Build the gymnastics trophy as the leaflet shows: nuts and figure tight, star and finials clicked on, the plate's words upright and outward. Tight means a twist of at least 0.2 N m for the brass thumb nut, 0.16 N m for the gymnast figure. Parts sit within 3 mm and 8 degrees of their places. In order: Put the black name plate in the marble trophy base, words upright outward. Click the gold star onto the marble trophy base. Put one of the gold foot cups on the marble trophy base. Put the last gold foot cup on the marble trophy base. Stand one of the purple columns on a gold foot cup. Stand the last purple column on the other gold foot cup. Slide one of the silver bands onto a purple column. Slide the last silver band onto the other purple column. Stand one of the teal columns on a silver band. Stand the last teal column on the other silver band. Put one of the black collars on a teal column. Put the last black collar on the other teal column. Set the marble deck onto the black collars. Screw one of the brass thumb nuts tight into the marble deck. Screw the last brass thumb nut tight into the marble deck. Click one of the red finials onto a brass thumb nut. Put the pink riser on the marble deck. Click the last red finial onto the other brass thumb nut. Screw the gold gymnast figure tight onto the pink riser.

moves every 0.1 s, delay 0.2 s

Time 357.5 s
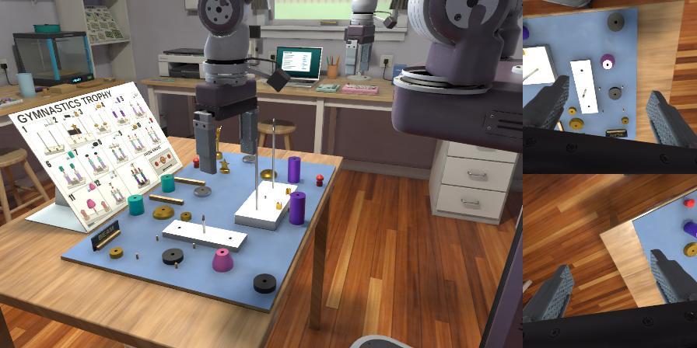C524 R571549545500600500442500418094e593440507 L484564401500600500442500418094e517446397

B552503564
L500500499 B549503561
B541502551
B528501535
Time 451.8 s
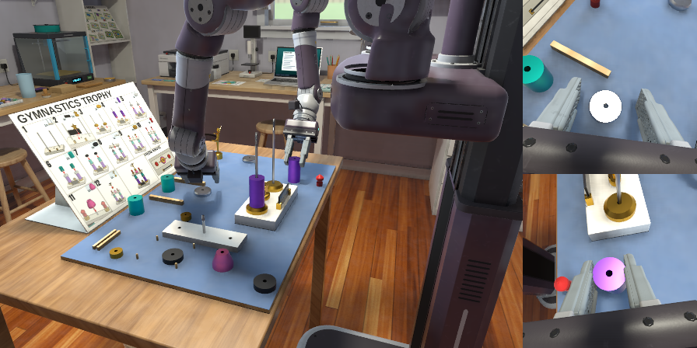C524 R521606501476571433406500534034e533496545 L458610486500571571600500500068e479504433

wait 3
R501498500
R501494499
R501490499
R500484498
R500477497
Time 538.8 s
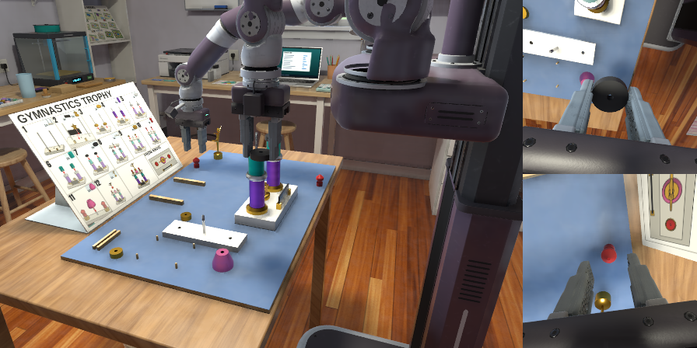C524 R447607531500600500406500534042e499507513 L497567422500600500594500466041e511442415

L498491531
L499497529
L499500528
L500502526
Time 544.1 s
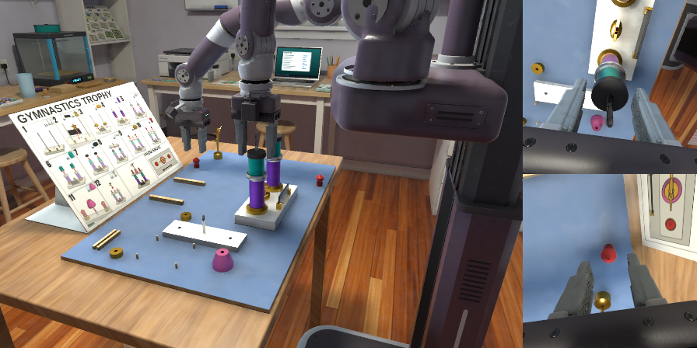C524 R447606531500600500406500534042e499507513 L495579450500600500594500466056e508455436

hold
L501496500
L501491500
L500485498
L500478497
L499473495500501500500
L497471493500502500500
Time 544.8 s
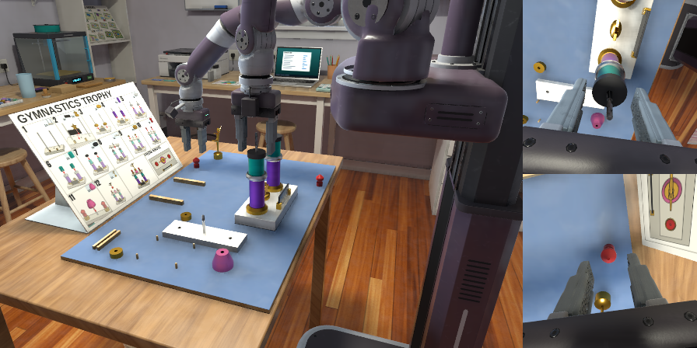C524 R447607531500600500406500534042e499507513 L495577450500600500594500466056e509452434

L493475490500505500512
L489484488499510500500
L485493487499514500500
L482500486500516500500
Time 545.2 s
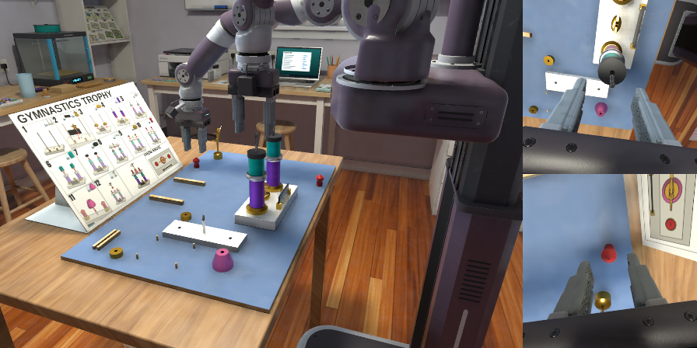C524 R447606531500600500406500534042e499507513 L494565447500600501593501463066e513444427

L481503486500517500500
L481504486500517500500
L481504485499518501500
L481504485499518501500
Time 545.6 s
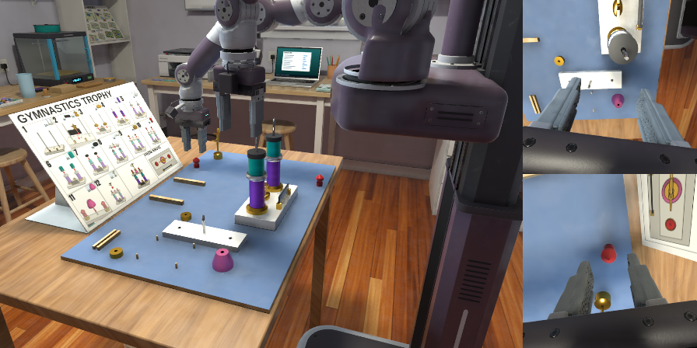C524 R447607531500600500406500534042e499507513 L487564443500600501584500446068e510444423

L482506487500518501500
L484508489500517501500
L487512490499517500500
L491516493499518500500
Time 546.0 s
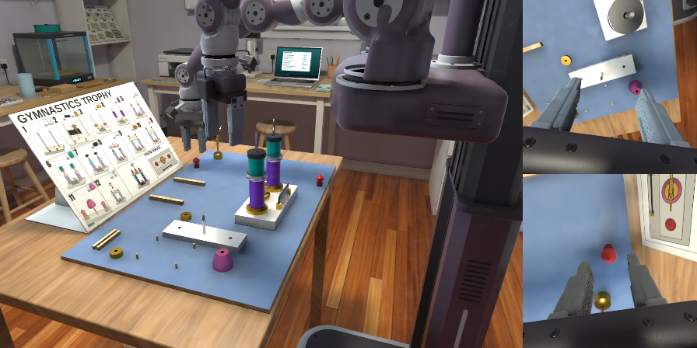C524 R447606531500600500406500534042e499507513 L478566436500600501565500424068e504446421

L494520495500518501500
L495521496500517501500
L496520496500517500500
L496520497500517501500
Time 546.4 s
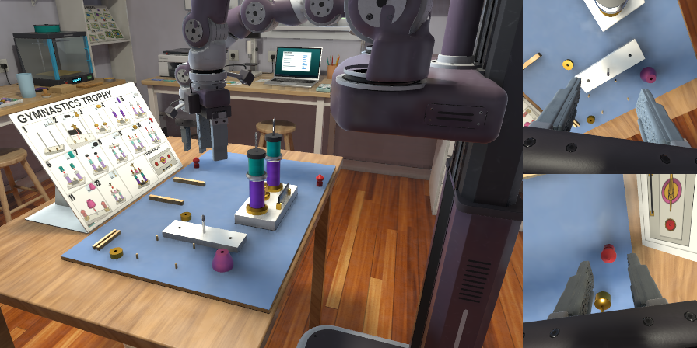C524 R447606531500600500406500534042e499507513 L473572433500600500546500411068e497451421

L496520497500517501500
L496520496500518501500
L496520496500518500500
L496521497500517500500
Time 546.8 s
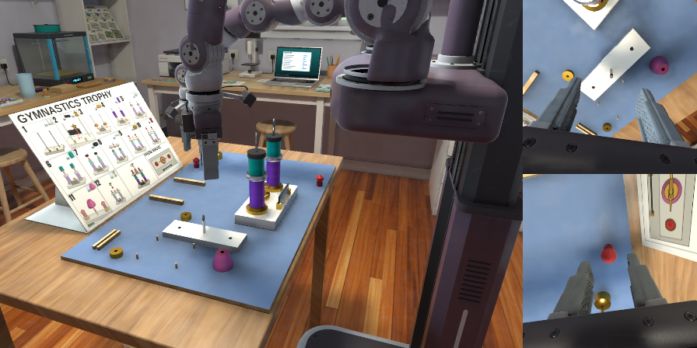C524 R447606531500600500406500534042e499507513 L471582432500600500519500402068e492459422

L496521497500517501500
L496521497501517501500
L497520497500517500500
L497520497500516500500
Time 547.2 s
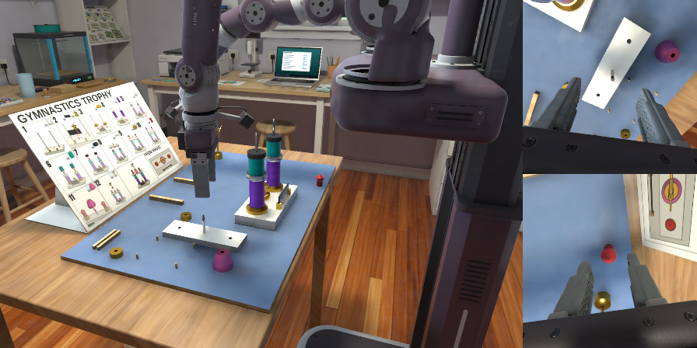C524 R447606531500600500406500534042e499507513 L469592431500600500493500400068e487467423

L497519497500513501500
L498517498500508501500
L499515499500504500500
L501514499500502500500
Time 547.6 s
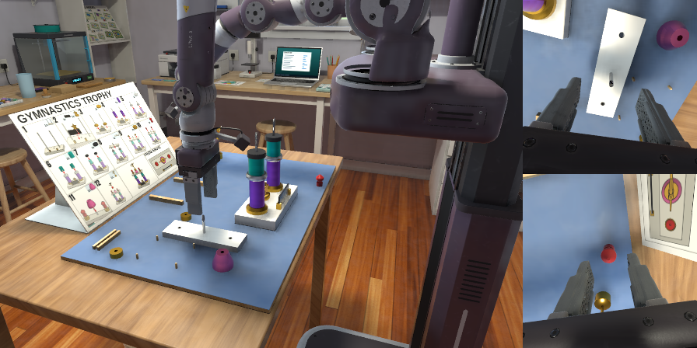C524 R447606531500600500406500534042e499507513 L467601430500600500470500405068e482475423

L501514500
L501514500
L501513500
L501511499
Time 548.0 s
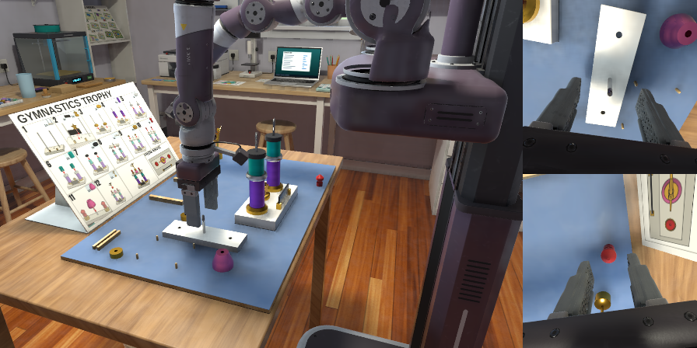C524 R447606531500600500406500534042e499507513 L467607429500600500466500406068e480482424

L500507500
L501503500
L501500500
hold
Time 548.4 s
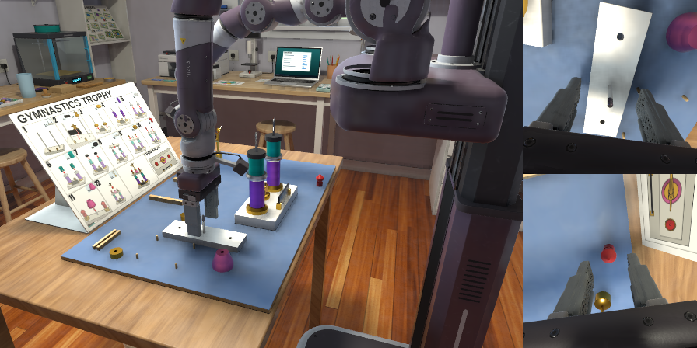C524 R447606531500600500406500534042e499507513 L467612429500600500466500406068e479486424

hold
L501500499
L501501500
L501504500
L501507500
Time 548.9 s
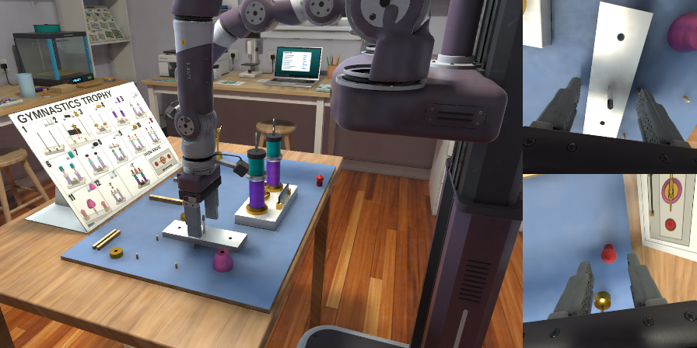C524 R447606531500600500406500534042e499507513 L467613429500600500466500406068e479487424

L501509499
L500509499
L501508499
L500506500
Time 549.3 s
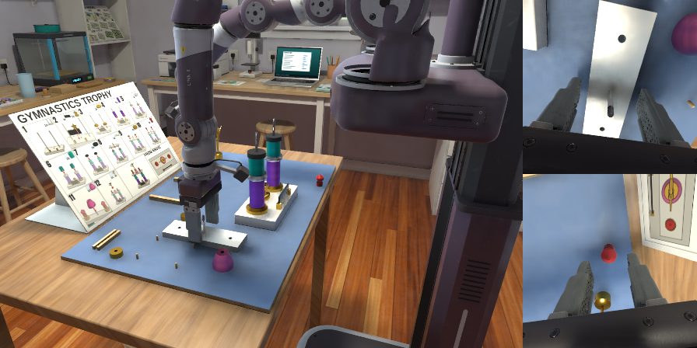C524 R447606531500600500406500534042e499507513 L467616429500600500466500406068e478489425

L501507500
L501509500
hold
L501509500502500500460
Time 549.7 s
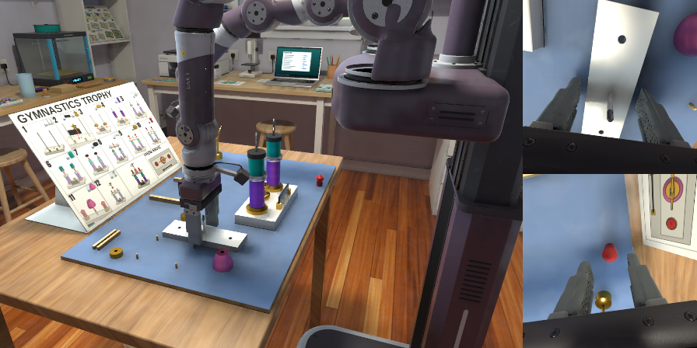C524 R447606531500600500406500534042e499507513 L467617429500600499467499406068e478491425

L501509500502500500460
L502510501501500500460
L503510504500501499490
L503510504501501500490
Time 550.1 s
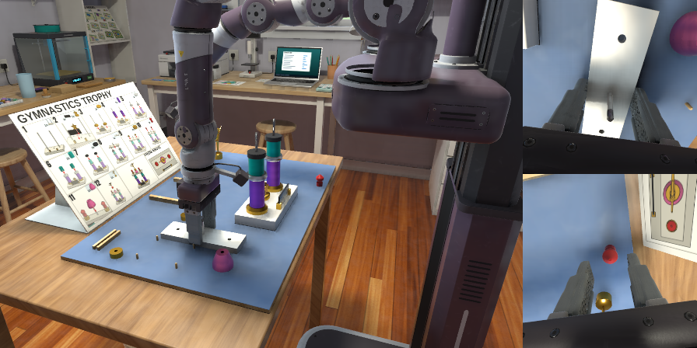C524 R447606530500600500406500534042e499508512 L466617428499600500467500405054e478491424

L503509504502501500490
hold
hold
hold
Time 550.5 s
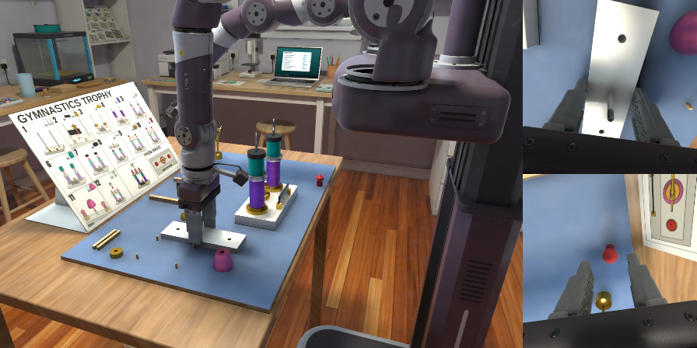C524 R447606530500600500406500534042e499508513 L466617428499600500467500406054e478491424

hold
hold
hold
L503509505500501499514
L503507505
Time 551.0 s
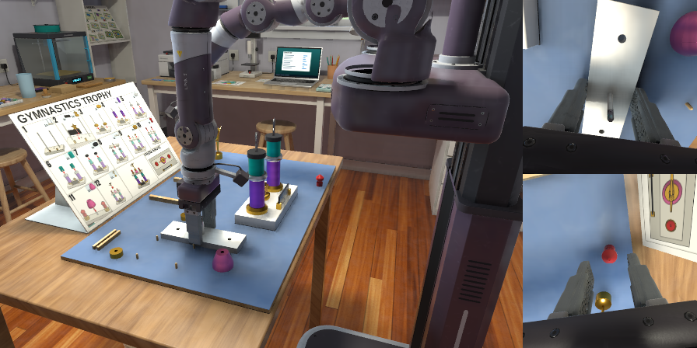C524 R447606530500600500406500534042e499507513 L466617428499600500467500406054e477491424

L502504502
L500500498
L500496498
L501492498
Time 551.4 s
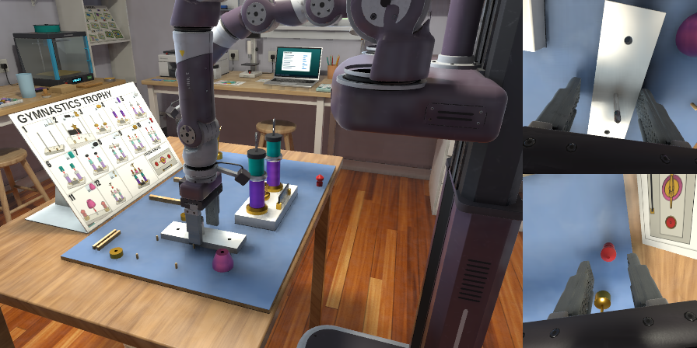C524 R447607531500600500406500534042e499507513 L467617430499600500466500406068e477491425

L503492498
Re501503500 L507494497e507496496
L510497496e507498496
L511498495e506499497
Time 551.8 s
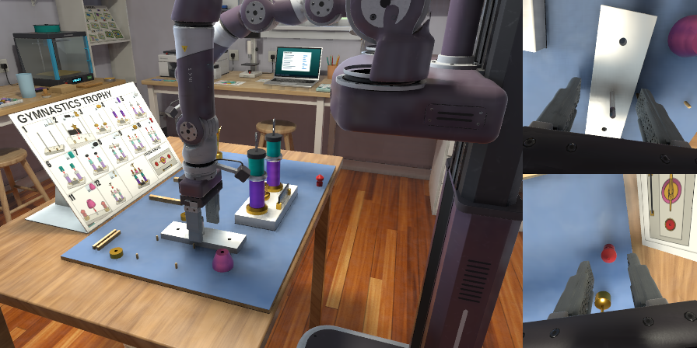C524 R447606531500600500406500534042e499507513 L468615429500600500466500406068e479489424

L509498496
L506499498
hold
hold
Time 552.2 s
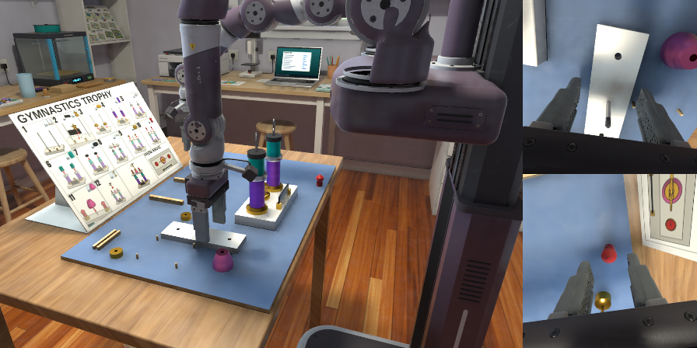C524 R447606531500600500406500534042e499507513 L471614427500600500466500406068e481488423

hold
Re499502500 L501500499e494501502
L501501499
L501503499
L501504499500499500500
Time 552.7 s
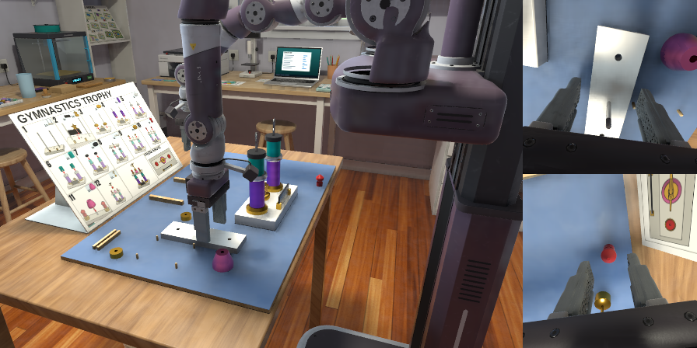C524 R447606531500600500406500534042e499507513 L471614427500600500466500406068e481488423

L502504499
L501505499
L501505500
L500506500
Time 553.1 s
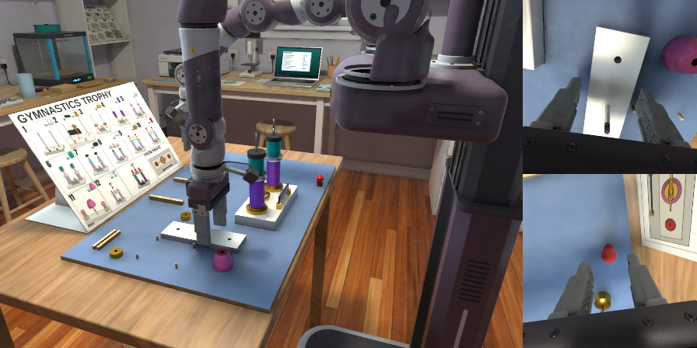C524 R447606531500600500406500534042e499507513 L472616427500600500467500406068e480489423

L501505500
L501505499
L501503499
L501502499
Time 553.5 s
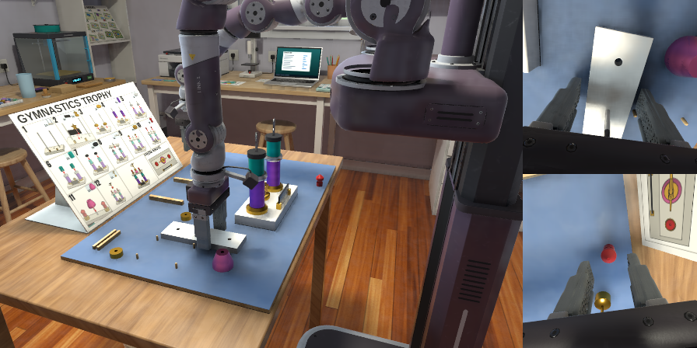C524 R447606531500600500406500534042e499507513 L471618427500600500467500406068e480492423

hold
hold
L500499500500500500460
L501499500500500500460
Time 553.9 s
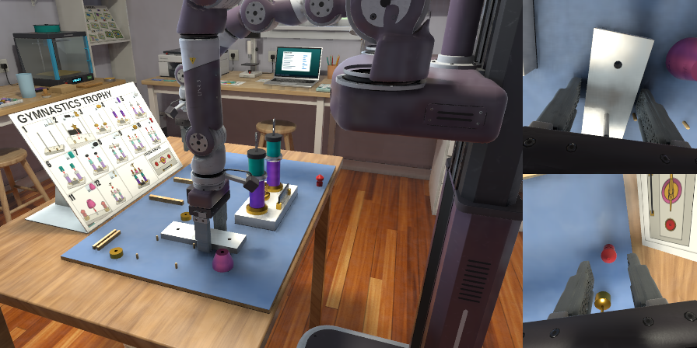C524 R447606531500600500406500534042e499507513 L472620426500600500467500406068e480493423

L501499500500500500460
L501499500500500501490
L501499500500500501490
L501499500500500500490
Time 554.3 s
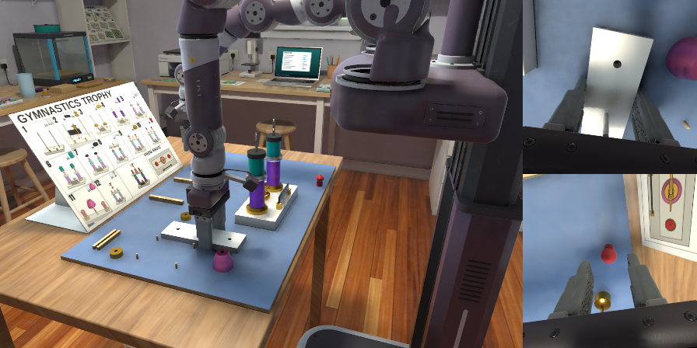C524 R447606531500600500406500534042e499507513 L471620427500600500467500406054e480493423

hold
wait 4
L501498500
L501494500
L501490500
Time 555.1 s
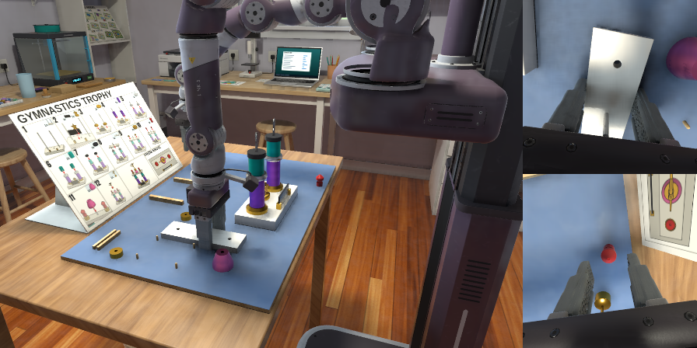C524 R447606531500600500406500534042e499507513 L471620427500600500467500406054e480493423

L502485500
L502479500
L501472500
L500466500
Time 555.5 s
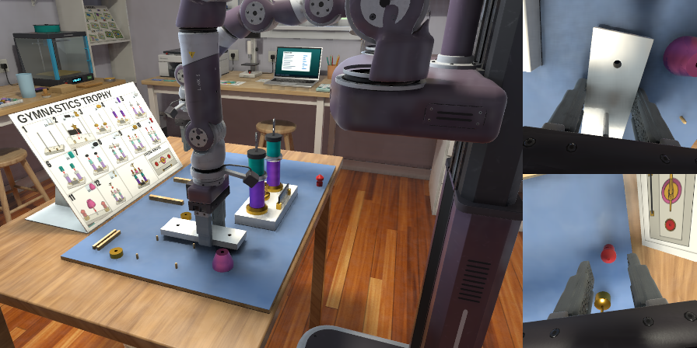C524 R447606531500600500406500534042e499507513 L472617427500600500467500406054e480490423

L500460500
Re500501500 L500456500e503460499
L500455501500498500500e509459498
L501455503500495500500
